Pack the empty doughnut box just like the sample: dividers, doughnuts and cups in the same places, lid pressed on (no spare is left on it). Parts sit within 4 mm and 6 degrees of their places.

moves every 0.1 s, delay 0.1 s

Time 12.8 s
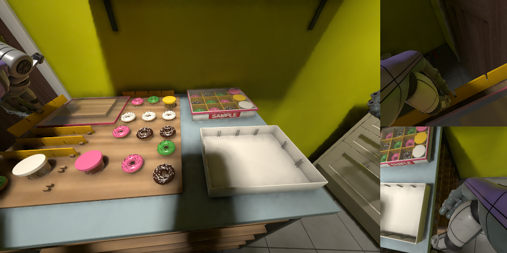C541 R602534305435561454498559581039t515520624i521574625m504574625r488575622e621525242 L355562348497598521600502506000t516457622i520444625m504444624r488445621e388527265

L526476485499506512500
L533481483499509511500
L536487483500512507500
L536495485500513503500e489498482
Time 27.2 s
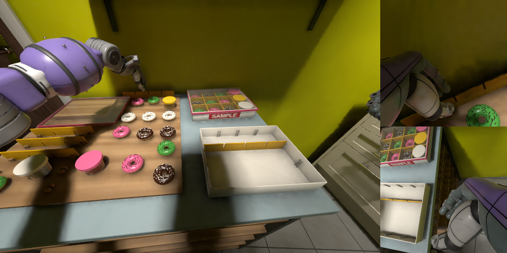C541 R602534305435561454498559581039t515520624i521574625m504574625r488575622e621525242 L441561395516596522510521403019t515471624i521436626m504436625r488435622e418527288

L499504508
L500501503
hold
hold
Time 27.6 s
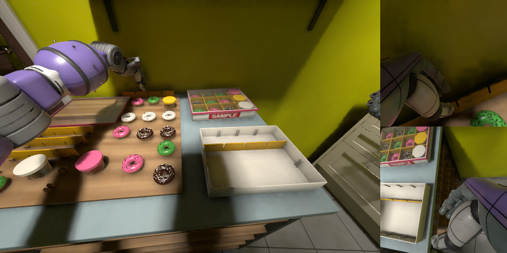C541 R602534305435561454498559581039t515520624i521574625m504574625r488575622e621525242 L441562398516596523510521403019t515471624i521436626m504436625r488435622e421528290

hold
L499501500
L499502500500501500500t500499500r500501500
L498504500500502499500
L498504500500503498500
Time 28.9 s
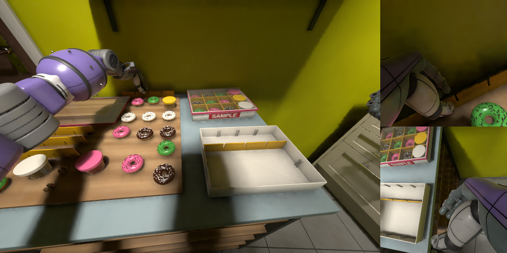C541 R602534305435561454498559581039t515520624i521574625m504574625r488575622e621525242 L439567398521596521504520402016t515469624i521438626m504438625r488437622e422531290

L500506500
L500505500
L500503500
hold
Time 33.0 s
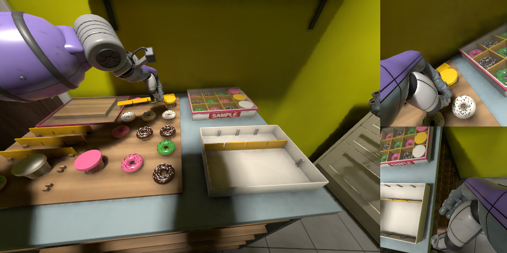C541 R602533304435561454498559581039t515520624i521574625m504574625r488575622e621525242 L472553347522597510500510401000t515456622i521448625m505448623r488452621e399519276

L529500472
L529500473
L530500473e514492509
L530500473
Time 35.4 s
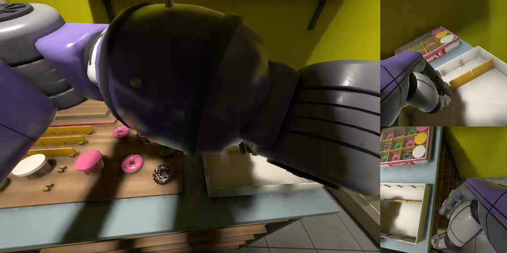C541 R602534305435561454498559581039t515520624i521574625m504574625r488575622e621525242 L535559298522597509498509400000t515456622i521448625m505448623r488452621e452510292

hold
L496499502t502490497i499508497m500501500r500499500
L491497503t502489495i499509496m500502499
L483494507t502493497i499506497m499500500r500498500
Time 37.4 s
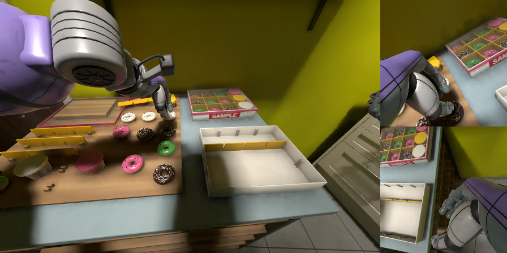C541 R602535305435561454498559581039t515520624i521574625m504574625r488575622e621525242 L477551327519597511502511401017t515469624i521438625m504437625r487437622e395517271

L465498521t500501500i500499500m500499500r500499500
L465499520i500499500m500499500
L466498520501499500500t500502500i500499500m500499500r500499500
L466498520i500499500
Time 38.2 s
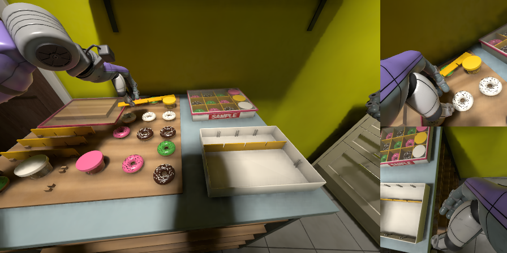C541 R602535305435561454498559581039t515520624i521574625m504574625r488575622e621525242 L447550345518598513504512401021t514471624i521435625m504435625r487435622e386521261

L465499521i500499500m500499500
L469499519501499500500m500499500
L473499516
L481499511
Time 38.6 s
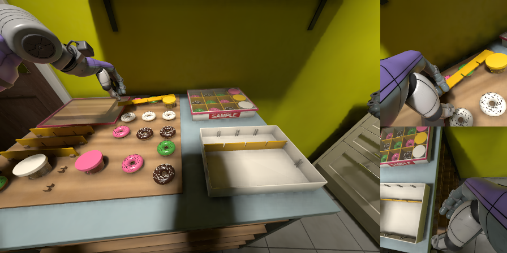C541 R602534305435561454498559581039t515520624i521574625m504574625r488575622e621525242 L433549353517597514504513401023t515472624i521434625m504434625r487433622e385521260

L488499506
L495500502
hold
L500500500500500501500
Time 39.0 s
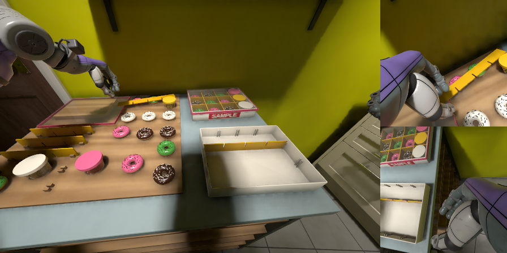C541 R602534305435561454498559581039t515520624i521574625m504574625r488575622e621525242 L428549355517597514505514401023t515472624i521434625m504434625r487433622e385522260

L500500500
Li500499500
Lt500505501i500494502m500498501r500501500
Lt499517502i501482503m500488502r501512493
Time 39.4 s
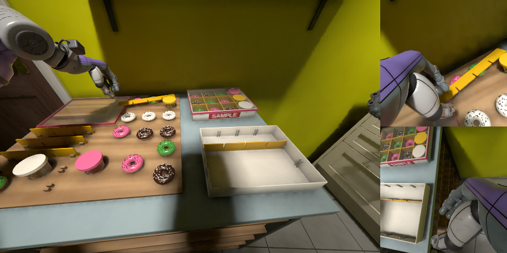C541 R602534305435561454498559581039t515520624i521574625m504574625r488575622e621525242 L428549355517598514504514401025t515473625i521432626m504433626r487433622e385522260

Lt500530501i502473501m501474502r502523476
Lt500533498i503469497m502467500r503525457
Lt500524496i502478496m502473497r502511458
Lt500512497m501485497r501503475
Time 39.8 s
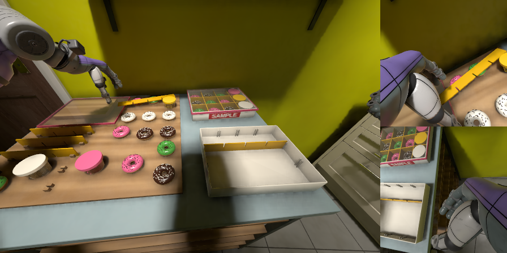C541 R602534305435561454498559581039t515520624i521574625m504574625r488575622e621525242 L428549355517598514505514401094t515508624i524398625m506400627r490461579e385522260

Lr500501490
Lm500498500r500500494
hold
hold
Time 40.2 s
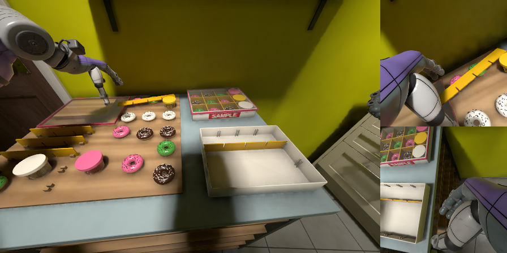C541 R602534305435561454498559581039t515520624i521574625m504574625r488575622e621525242 L428549355517598514504514401096t515512623i524394624m506393625r490460567e385522260

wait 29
L502501501501499500500t500499501i500501501m500502500
L504501502503498501500t500495501i500505501m500503500
L507502505505497503500m500505500
L510503507507495504500t500495502i500505501m500502500
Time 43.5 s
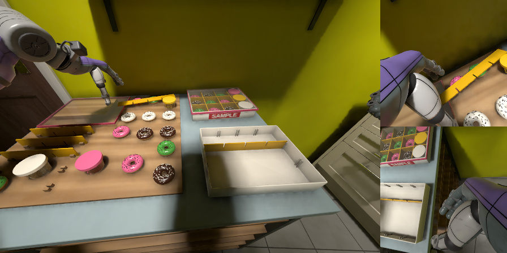C541 R602534305435561454498559581039t515520624i521574625m504574625r488575622e621525242 L429549356515597517506517402096t515510623i524398625m506396625r490460566e385522261

L513505509509493505500t500490503i500506501m500505501r500500498
L515506510510493505500t500496500i500505500m500505500r500501500
L515506510511493505500t500493500i500509500m500509500r500500501
L515506510511493506500t500495499i500505500m500511500r500500501e509503512
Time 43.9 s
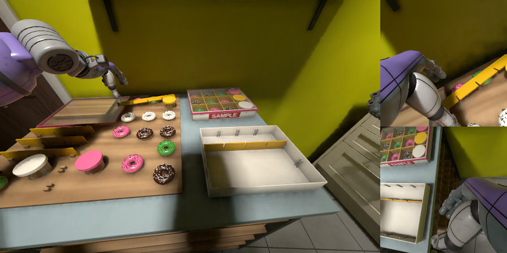C541 R602534305435561454498559581039t515520624i521574625m504574625r488575622e621525242 L434551361506595531514530406083t515501626i524405626m506402626r490460565e388524264

L515506510511493506500t500492499i500508500m500512500
L515506510511492506500t500492499m500512500
L516506510511492506500t500491500i500510500m500510500
L515506511511493506500t500490500i500511500
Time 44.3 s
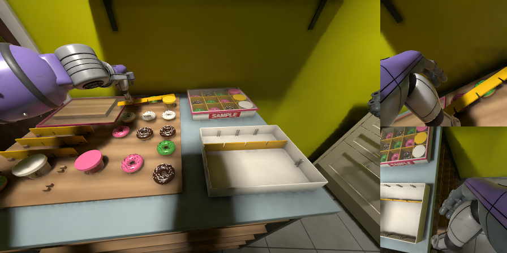C541 R602534305435561454498559581039t515520624i521574625m504574625r488575622e621525242 L440553365494589546521546414061t515492624i524414626m506417626r490460566e393526271

L515507511512493506500t500489500i500511500m500505500
L513509511511493505500t500491500m500505500
L509513511508495504500t500497500i500506500m500506500e516509513
L504518512505497502500t500497500i500505500m500506500
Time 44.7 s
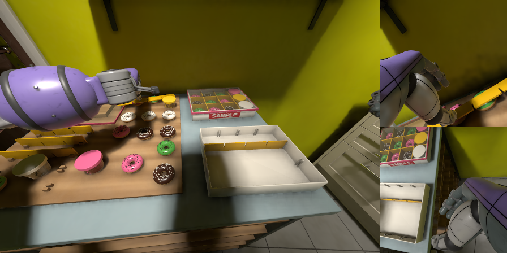C541 R602534305435561454498559581039t515520624i521574625m504574625r488575622e621525242 L446556370482580558525561424040t515480625i524426626m506424626r490460566e400530278

L499520512t500496500m500505500
L498520511t500496499i500503499m500502499
L498514507t500499500i500501500m500502500
L498509504t500499500
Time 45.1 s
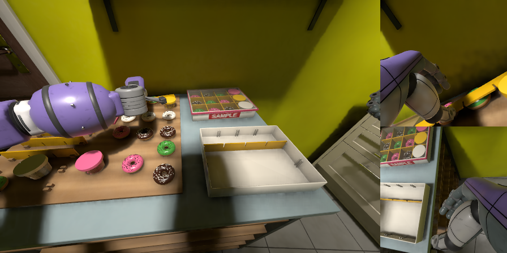C541 R602534305435561454498559581039t515520624i521574625m504574625r488575622e621525242 L446564375480578560525563427031t515476624i524431625m506430625r490460566e403535280

hold
hold
hold
hold
L499500501
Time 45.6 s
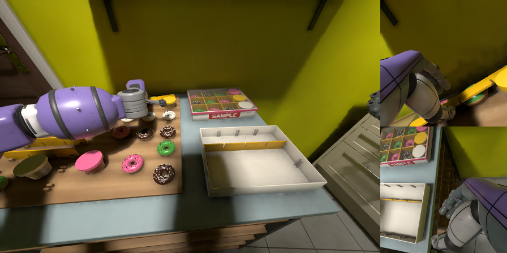C541 R602534305435561454498559581039t515520624i521574625m504574625r488575622e621525242 L445566376480578560525563427030t515476624i524431626m506431626r490460566e403536280

L499502502
L500503502
L500504502
L499504502500500501500
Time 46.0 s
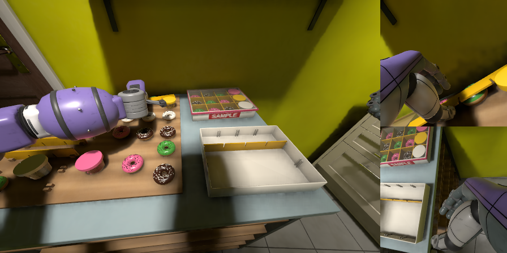C541 R602534305435561454498559581039t515520624i521574625m504574625r488575622e621525242 L445567377480578560525563427030t515476624i524431626m506431626r490460566e403536280

L499504503
L500504503e502498502
L500504502
L500504502
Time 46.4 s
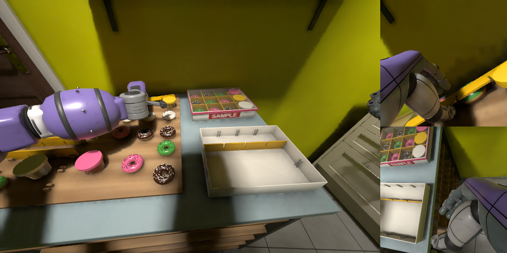C541 R602534305435561454498559581039t515520624i521574625m504574625r488575622e621525242 L444568378480578560525563427030t515476624i524431626m506431626r490460566e404536280

L499504502
L499504503
L499502503500501500500
L500501504
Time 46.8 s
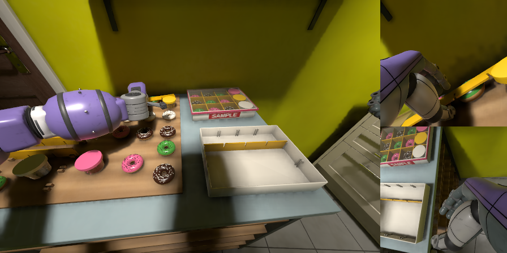C541 R602534305435561454498559581039t515520624i521574625m504574625r488575622e621525242 L444570379480578560524563426030t515476624i524431626m506431626r490460566e405536280

L499501504
L499501504
L498500504
L499500503
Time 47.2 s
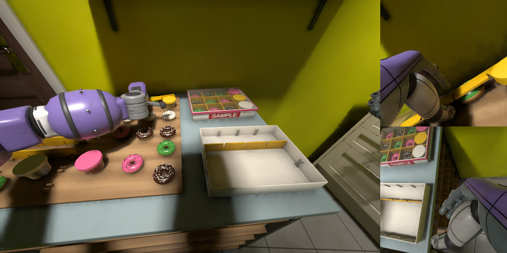C541 R602534305435561454498559581039t515520624i521574625m504574625r488575622e621525242 L444570381480578560524563426030t515476624i524431626m506431626r490460566e405537281

L499500502
hold
hold
hold
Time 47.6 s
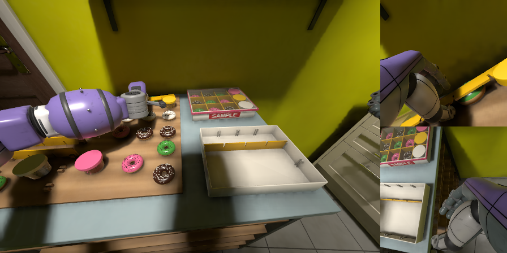C541 R602534305435561454498559581039t515520624i521574625m504574625r488575622e621525242 L443570381480578560524563426030t515476624i524431626m506431626r490460566e405537281

L499500501
hold
L499500502t500499500
L499501502499500499500
L500500502i500502500m500501500
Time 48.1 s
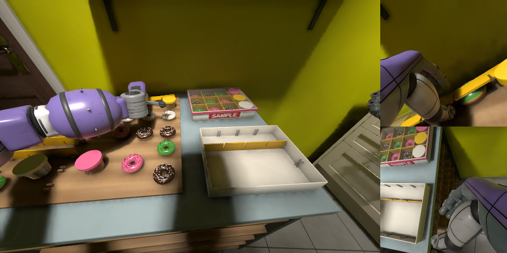C541 R602534305435561454498559581039t515520624i521574625m504574625r488575622e621525242 L443570382480578560524563426030t515476624i524431626m506431626r490460566e406537281

L501498501500500500500t500493499i500505499m500504499r500500499
L501496500t500498500i500503500m500503500r499500500
L500496500t500498500i500502500m500501500r500500501
L500496499t501494499i499504499m500503499r500500499
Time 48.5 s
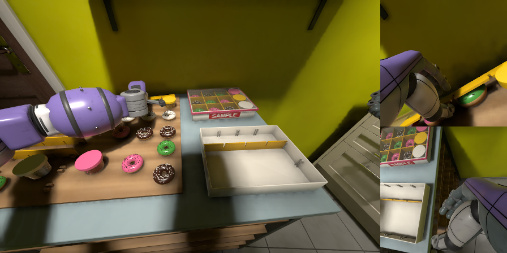C541 R602534305435561454498559581039t515520624i521574625m504574625r488575622e621525242 L443569382481578560524563426023t515472624i524435625m506434625r490460566e406536281

L500496499t500496500i500504500m500505500r501500500
L500497499t500497500i500504500
L500498500i501500500m500501500r500500501
L500498500t500495499i500502499m500502499r499500500
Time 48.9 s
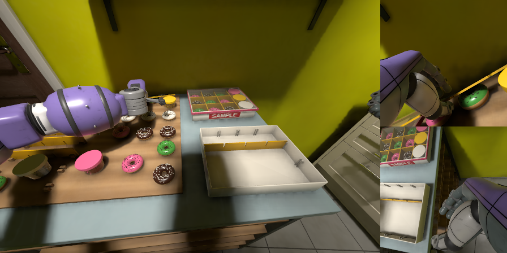C541 R602534305435561454498559581039t515520624i521574625m504574625r488575622e621525242 L443568382481578560524563426015t515468624i524439625m506438625r491460566e405536281

Lt500499500i500501500m500502500
Lt500497499m500502500
Lt501491497i499505499m500505498r500500498
Lt500499500i500501500m500501500r501500500
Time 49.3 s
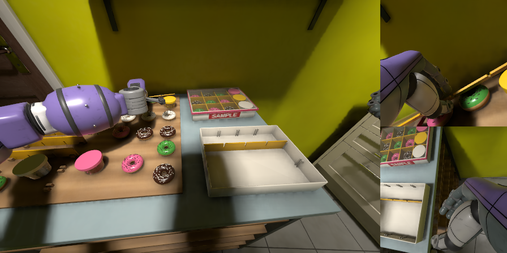C541 R602534305435561454498559581039t515520624i521574625m504574625r488575622e621525242 L443567382481578560524563426011t515465623i524440625m506440625r490460566e405536281

Lt500494499i499503499m500503499r500500499
Lt499504502i501499501m500499502r500500501
Lt500501500i500501500m500501500
L500499499t500494498i500504499m500504499r500500498
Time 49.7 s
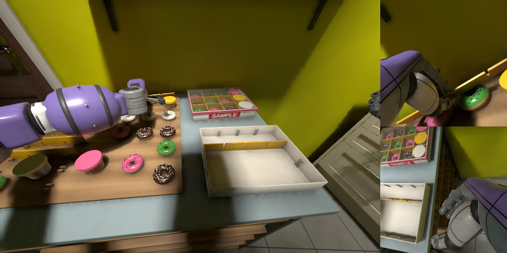C541 R602534305435561454498559581039t515520624i521574625m504574625r488575622e621525242 L443567382481578560524563426006t515462623i523442625m506442625r490460565e405536281

Lt501485495i499508498m500508497r500500497
L500498499
L500498500i499506498m500506497r500500497
Li498507497m499507497
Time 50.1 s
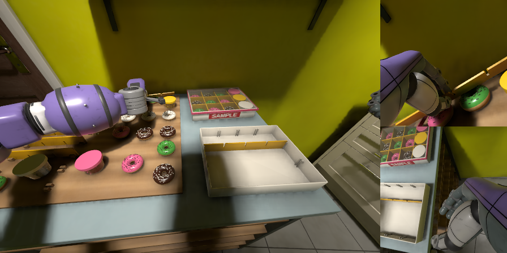C541 R602534305435561454498559581039t515520624i521574625m504574625r488575622e621525242 L443567382481578560524563426000t516459622i524445625m506445624r490460563e405535281

Lr500500497
Lr500499497
L499500500
hold
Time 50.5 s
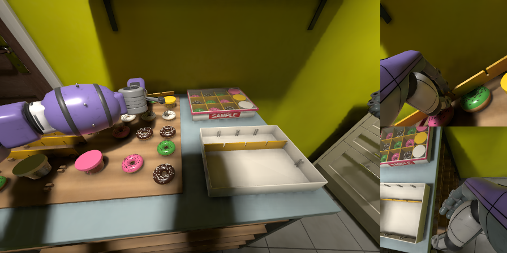C541 R602534305435561454498559581039t515520624i521574625m504574625r488575622e621525242 L443566382481578560524563426000t515459623i523445624m505445624r490459559e405535281

Lr500499498
hold
hold
L500498500r500499499
L500495500
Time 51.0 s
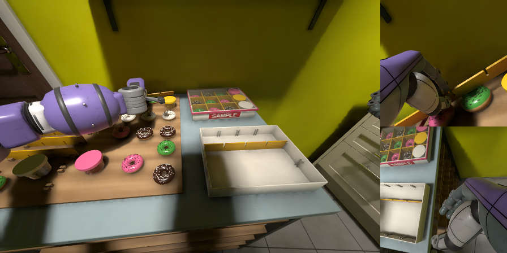C541 R602534305435561454498559581039t515520624i521574625m504574625r488575622e621525242 L443566382480578560524563426000t515459623i523445624m505445624r490458556e405535281

L501492499
L501491499e500492500
L500490499
L500489500499500500500
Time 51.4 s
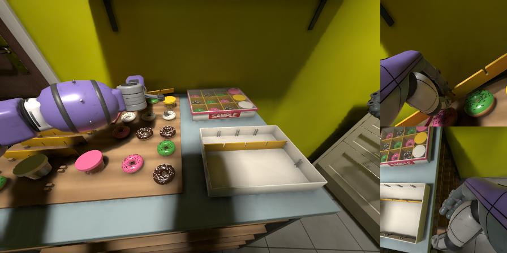C541 R602534305435561454498559581039t515520624i521574625m504574625r488575622e621525242 L443563381481578560524563426000t515459623i523445624m505445624r490457556e405533281

L500490500497500499500
L500489500496501499500
L500489500495502498500
L500490500495502498500
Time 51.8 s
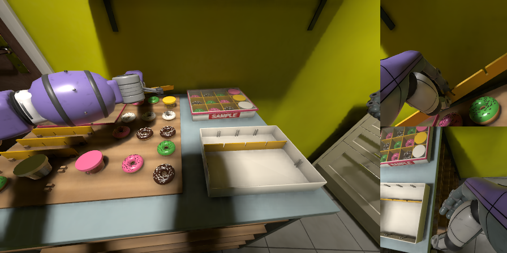C541 R602535305435561454498559581039t515520624i521574625m504574625r488575622e621525242 L443559381483581556524558422000t515459623i523445624m505445624r490457556e404530281

L500492500496501499500
L500493500497501499500
hold
hold
